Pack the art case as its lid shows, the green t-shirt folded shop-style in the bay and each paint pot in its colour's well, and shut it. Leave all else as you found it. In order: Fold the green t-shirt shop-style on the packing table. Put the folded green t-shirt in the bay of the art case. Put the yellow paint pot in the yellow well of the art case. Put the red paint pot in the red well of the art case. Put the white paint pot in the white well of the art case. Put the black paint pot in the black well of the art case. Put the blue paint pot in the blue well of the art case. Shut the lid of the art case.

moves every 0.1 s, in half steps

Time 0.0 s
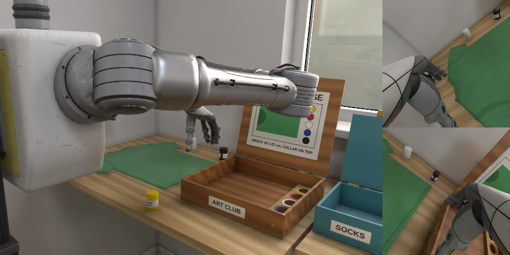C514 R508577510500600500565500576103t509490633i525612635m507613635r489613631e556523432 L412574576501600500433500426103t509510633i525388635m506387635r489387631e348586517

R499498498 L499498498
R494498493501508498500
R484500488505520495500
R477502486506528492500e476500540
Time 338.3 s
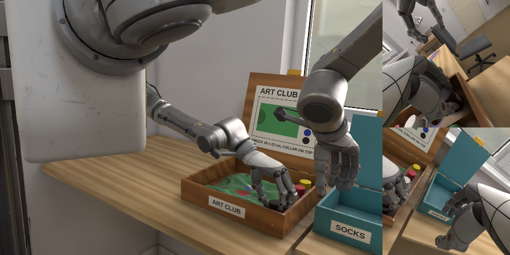C514 R575571414500600500576500565049t513518634i525584635m507583635r489584631e579456344 L556599445522596480429529564028t515471634i525428635m506425635r489432632e456541520

L498512499
L498510501
L498510501
L499508498
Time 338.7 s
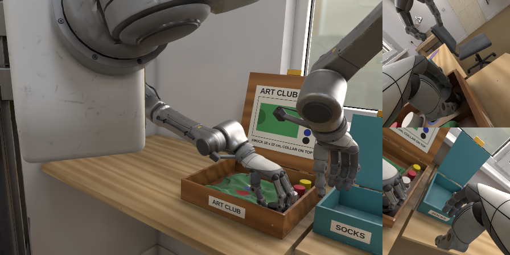C514 R575571414500600500576499565049t513518634i525584635m507583635r489584631e579456345 L556601445522595480429530564028t515471634i525428635m506426635r489432632e455542520

hold
hold
Lt502488497i498505499m500504499
L501500496t502491498i499504499m500503499
Lt501497500i500501500m500501500
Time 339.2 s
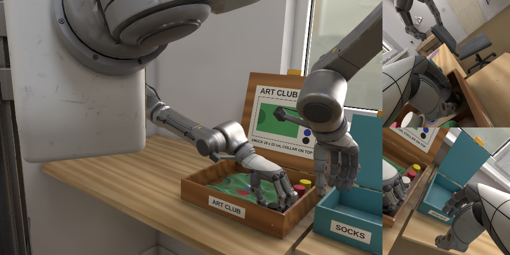C514 R575571414500600500576500565049t513518634i525584635m507583635r489584631e579456345 L556602445522595480429530564028t515472634i524428635m506426635r489432632e455542520

L499500498t500501500i501500500m500499500
Li500499500r500499500
L499498498i500499500m500498500r500498500
Lt500501500i500498500
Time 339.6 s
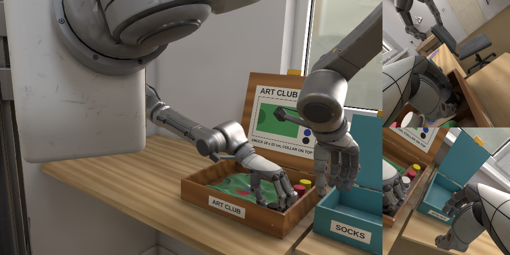C514 R575571414500600500576500565049t513518634i525584635m507583635r489584631e579456344 L556602445522595480429530564031t515474634i525427635m506426635r489431632e455542520

L499494498t500502500i500497500m500495500r500496500
L499488498t499503500i500497500m500494500
L499482496m500493501
L497474497m500494501
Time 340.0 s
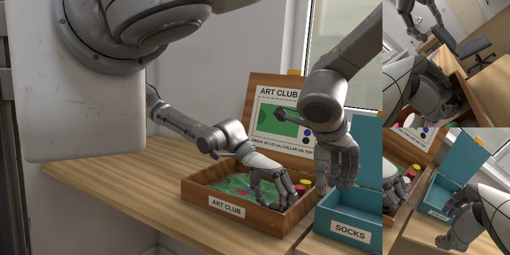C514 R575571414500600500576500565049t513518634i525584635m507583635r489584631e579456344 L556600445522596480429530564037t514476634i525424635m507421635r489427632e455541520

L496468499i500499500m500500501r500498500
L496460499m500503500r500495500
L498454499
L498452499
